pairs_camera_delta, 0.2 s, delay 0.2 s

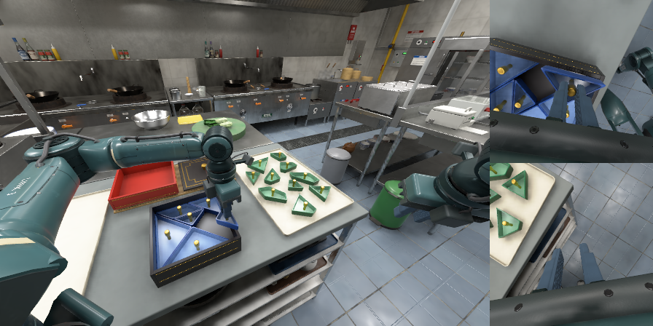R 359 111 375, 15 55 82, 93 20 -30, 25. L -53 133 478, 2 84 54, 47 47 -75, 12. Base. Head 21 33. Camera 1317, 0 -84 -55

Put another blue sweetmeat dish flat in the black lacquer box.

R: position x=+0 y=+0 z=+0 | L: position x=-10 y=+11 z=+8 rotation rx=+0.0 ry=-0.1 rz=+0.7 grip=-12 | base forward=+0 left=+0 turn_left=+0.0
